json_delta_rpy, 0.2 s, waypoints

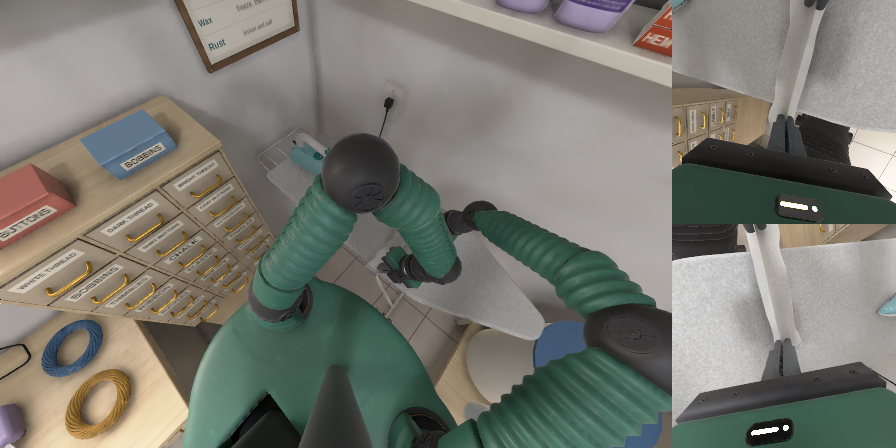R 503 83 943, 0 39 -92, -1 92 39, 2. L 335 84 944, 0 39 -92, 0 -92 -39, 2. Base. Head 43 62. Camera 81 45 1638, 34 32 -88, 69 -73 0

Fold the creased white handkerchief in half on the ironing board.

{"right": {"position": {"x": 0.5, "y": -27.0, "z": -20.2}, "rotation": {"roll": 7.8, "pitch": 0.5, "yaw": 0.0}}, "left": {"position": {"x": -0.3, "y": -26.3, "z": -20.0}, "rotation": {"roll": 7.4, "pitch": 0.2, "yaw": 0.0}, "grip": 0.00}, "base": {"forward": -0.1, "left": 0.2, "turn_left": 0.0}}
